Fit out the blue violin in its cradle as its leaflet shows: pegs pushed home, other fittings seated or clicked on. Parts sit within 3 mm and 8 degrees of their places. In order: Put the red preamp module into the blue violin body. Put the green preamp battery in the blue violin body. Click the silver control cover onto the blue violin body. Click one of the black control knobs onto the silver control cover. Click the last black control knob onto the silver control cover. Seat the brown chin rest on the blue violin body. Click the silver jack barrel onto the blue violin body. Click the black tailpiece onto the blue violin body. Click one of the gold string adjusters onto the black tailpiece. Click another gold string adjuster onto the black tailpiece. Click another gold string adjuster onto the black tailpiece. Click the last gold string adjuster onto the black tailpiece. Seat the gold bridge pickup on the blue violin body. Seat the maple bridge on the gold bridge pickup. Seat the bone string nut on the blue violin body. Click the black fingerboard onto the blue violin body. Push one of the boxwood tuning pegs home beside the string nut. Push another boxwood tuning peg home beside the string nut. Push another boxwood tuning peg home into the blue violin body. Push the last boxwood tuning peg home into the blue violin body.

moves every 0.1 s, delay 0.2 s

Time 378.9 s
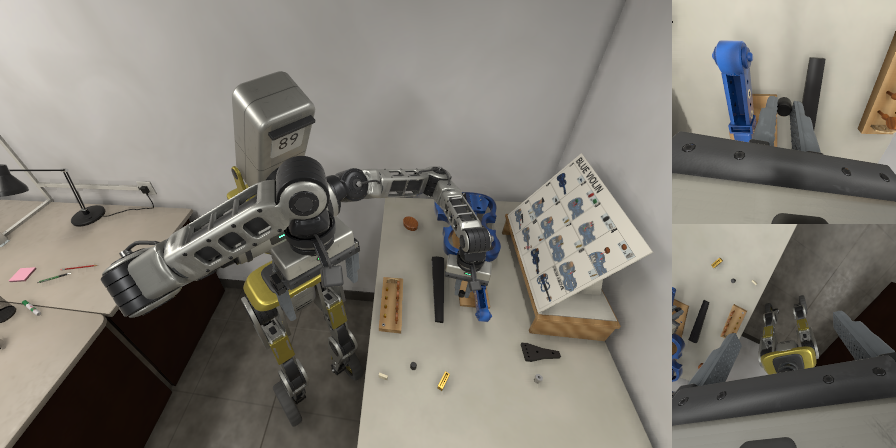C541 R485613334500600500417500444110e421591329 L576707405500600499404500527017e564647480

L512494554500474500500e477428523
L512494554500474500500
L513493554500474500500
L512494554500474500500
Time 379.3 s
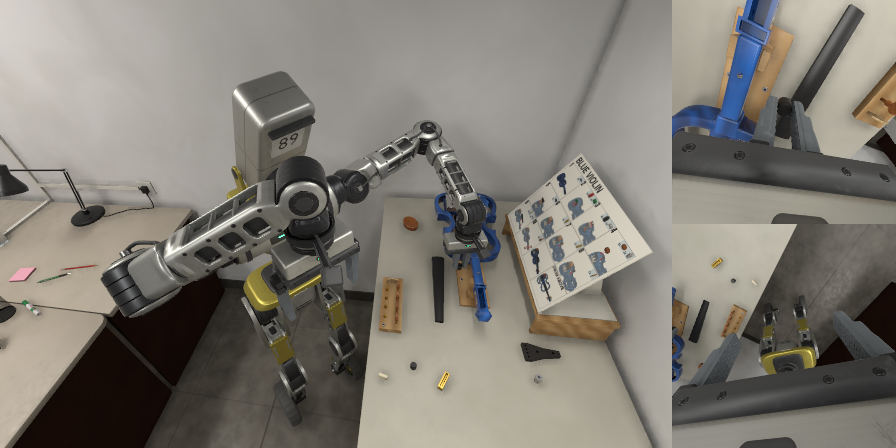C541 R485613333500600500417500444110e421590329 L580704429500600500401500487017e554617491

L512494554500474500500
L512494554500474500500
L512494554500474500500
L512495554501474500500
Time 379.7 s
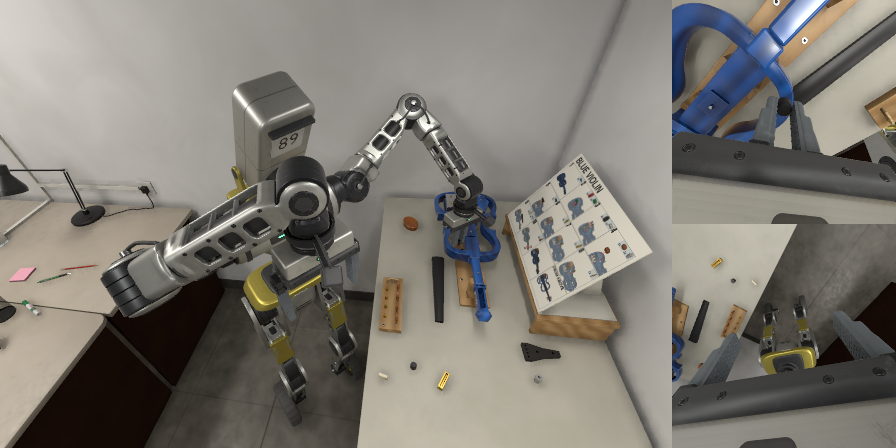C541 R485613334500600500417500444110e421590329 L585701453500600499414500449017e542604496

L511495554501474501500
L511494554500474501500
L512494553500474500500
L511495551501476500500
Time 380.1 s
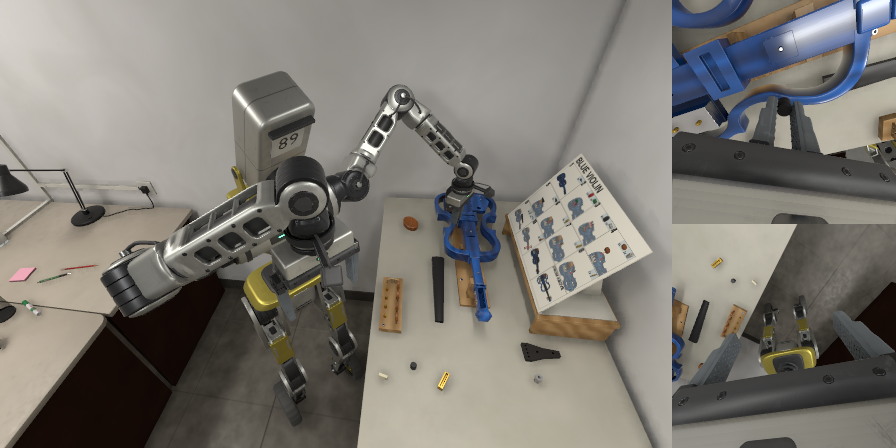C541 R485613334500600500417500444110e421590329 L589699477500600499441499419017e535601500

L510497547501478500500
L508503537501482500500
L505509526501487500500
L503512513500493500500
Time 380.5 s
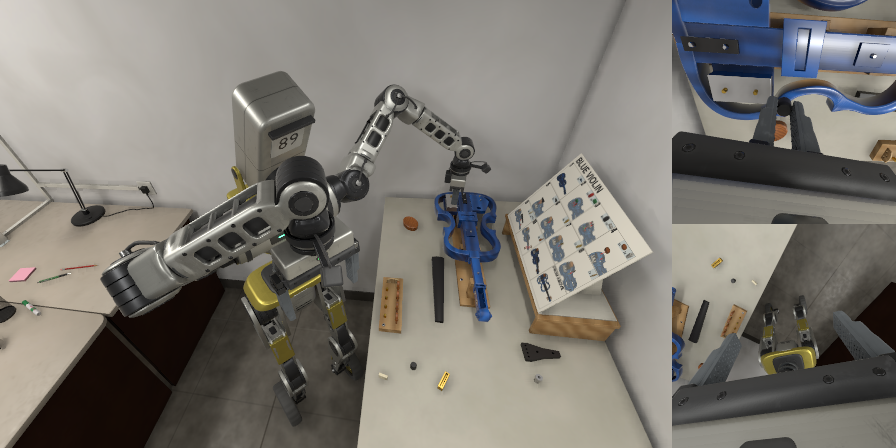C541 R485613334500600500417500444110e421590329 L594697499500600500474500403017e534603502

L501512504
L500508500
hold
hold
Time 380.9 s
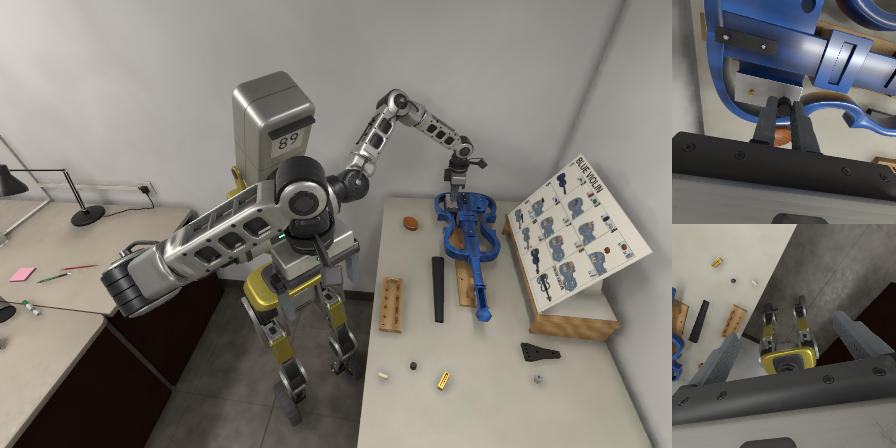C541 R485613334500600500417500444110e421590329 L594702504500600499483499402017e536606503

L500500500
hold
L500501500500500499500
hold
L499502500
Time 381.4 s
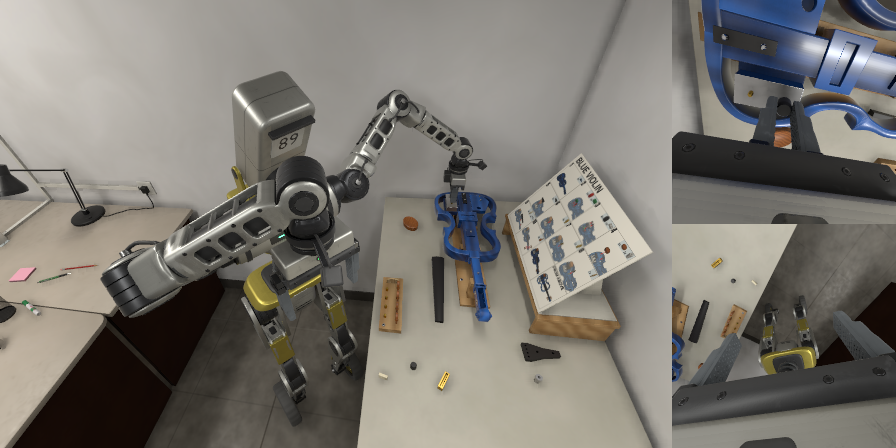C541 R485613334500600500417500444110e421590329 L595703504500600500482500402017e535606503

L500503500
L500504500
L500504500
L500505500
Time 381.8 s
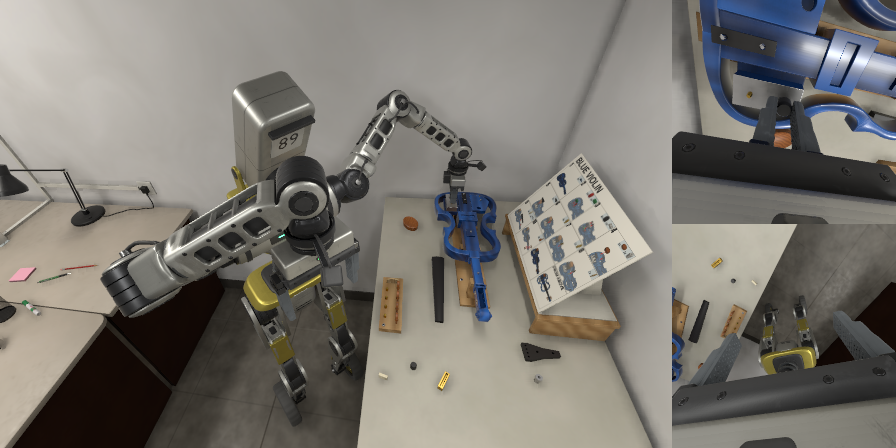C541 R485613334500600500417500444110e421590329 L594704504501600500483500402017e536606503

L500505500
L500504500
L500504500
L500505500
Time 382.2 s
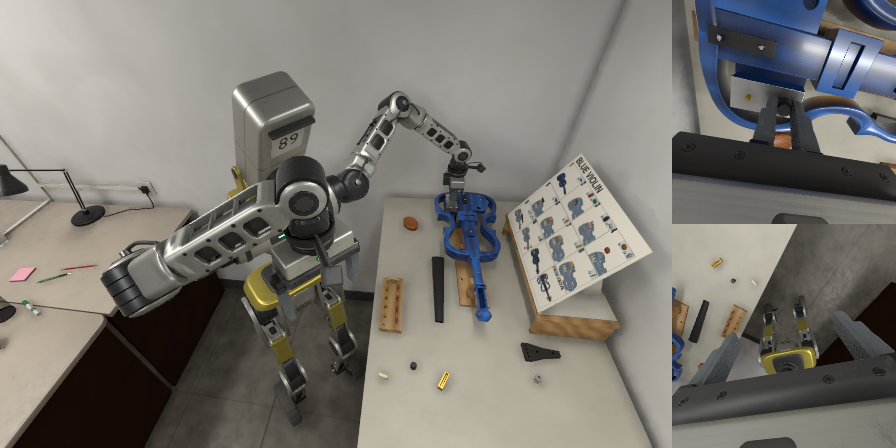C541 R485613334500600500417500444110e421590329 L594706504501600500482500402017e536607503

L500506500
L501507500
hold
hold
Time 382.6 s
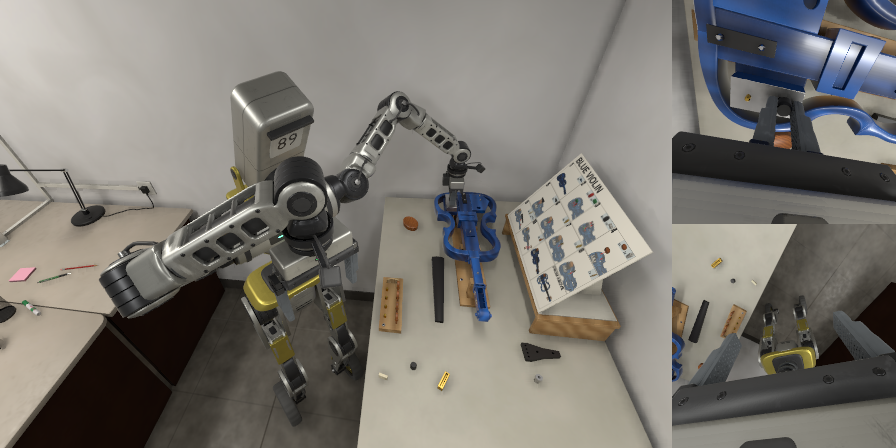C541 R484613333500600500417500444110e421590329 L594706504501600500483500402017e537607503

L501504500
L501502500500500500514
L500502500500500500511
L500501500
hold
L500498500
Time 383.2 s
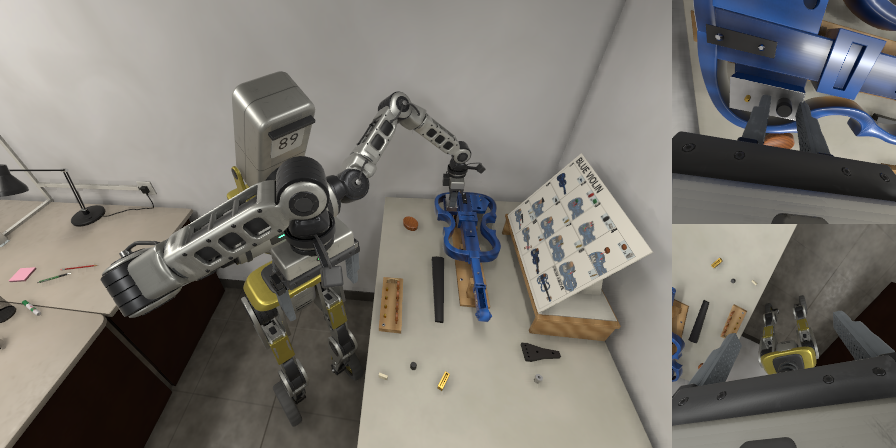C541 R485613334500600500417500444110e421591329 L594706504501600500483500402028e536607503

L500493500
L500485500
L500473500
L500465500
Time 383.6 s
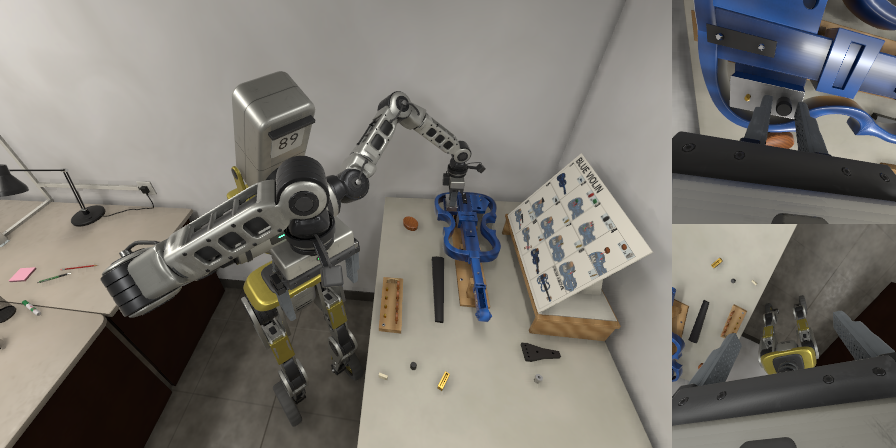C541 R485612334500600500417500444110e421590329 L594704504501600500483500402028e535606503

L500462500e489483497
L500464500
L500473500
L500482500
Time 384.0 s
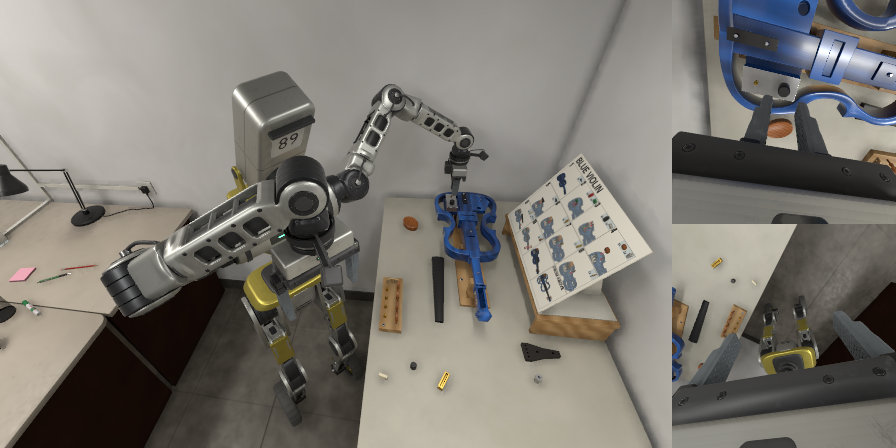C541 R485612334500600500417500444110e421590329 L594689504501600500483500402028e530599502

L500491500
hold
hold
L501492500
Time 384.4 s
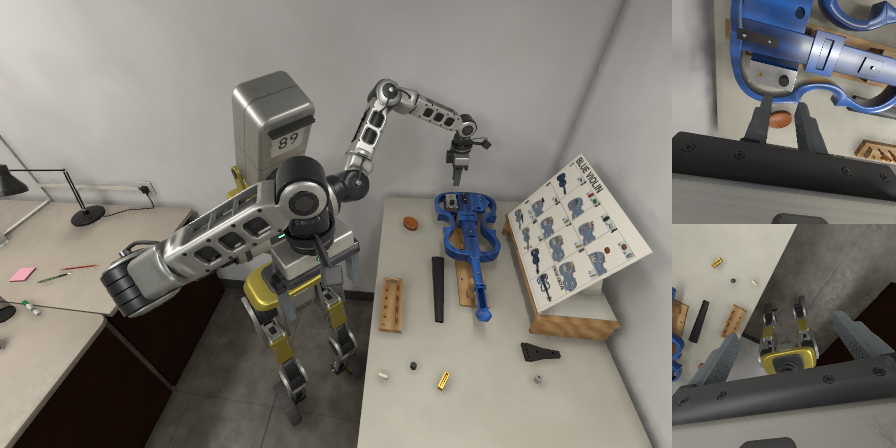C541 R485613334500600500417500444110e421590329 L594682504501600500482500402028e528597502

L501481500
L500471501
L499465500
L500465500
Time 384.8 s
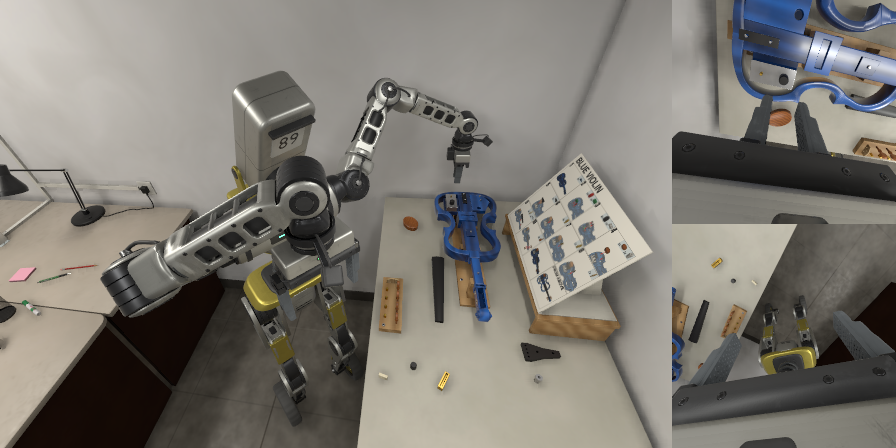C541 R485613334500600500417500444110e421590329 L595676504501600500482500402028e526595501

L500470500
L500479500e497498500
L500487500e498502502
L500494500e499502502
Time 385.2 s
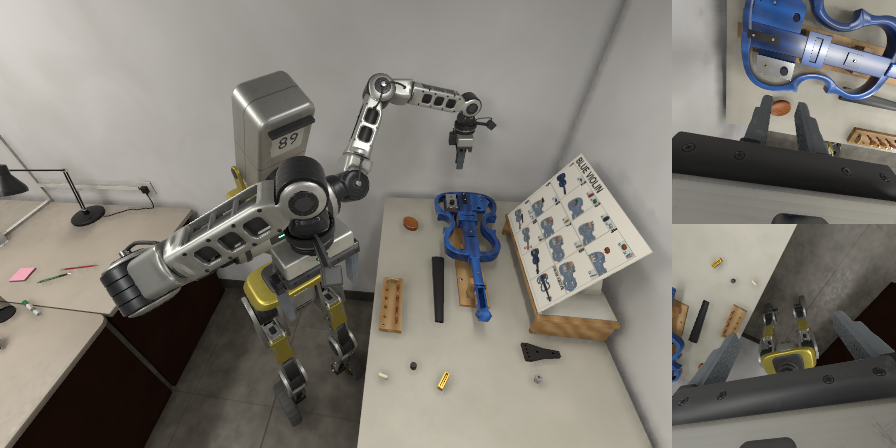C541 R485613334500600500417500444110e421590329 L594662504501600500482500402028e523592500

Le500501501
hold
hold
L501500499
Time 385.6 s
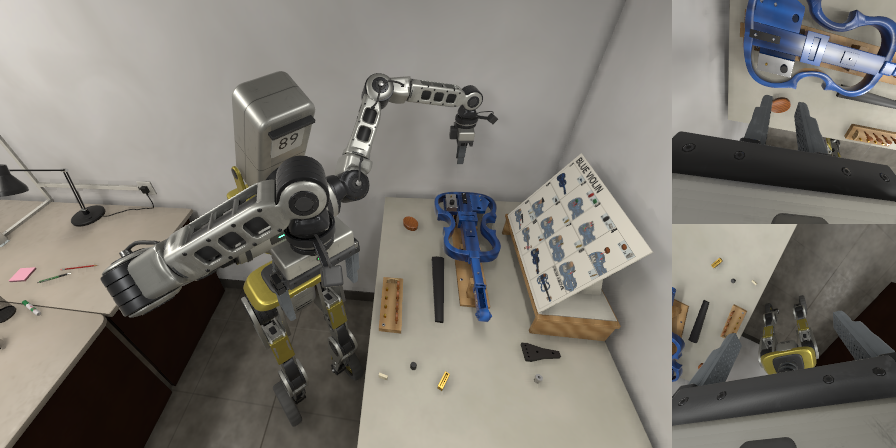C541 R485613334500600500417500444110e421590329 L594659504501600500482500402028e523593501

L502501497
L505502492e505503500
L509503485501499500500e508506501
L512504479501499499500e510507500
L514504473e512508499
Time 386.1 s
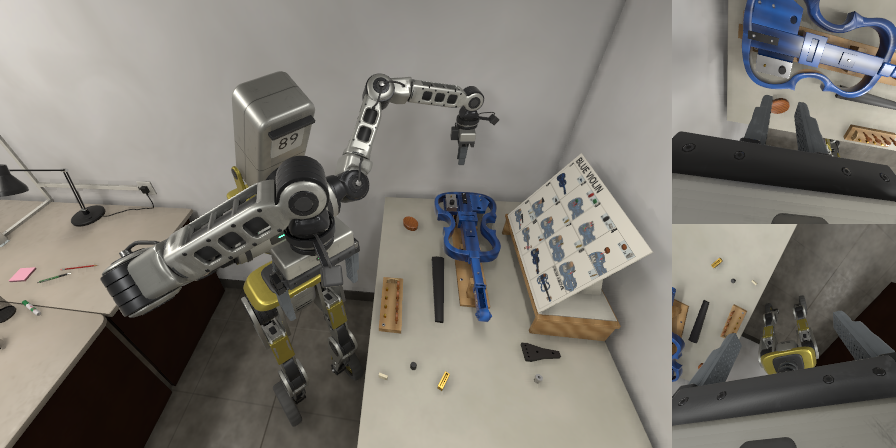C541 R485612334500600500417500444110e421590329 L596660502501600500483500402028e525594501

L517504467500499498500e515510499
L519504461500498496500e517512499
L520503455499498495500e519515498
L520500450498498494500e521517497
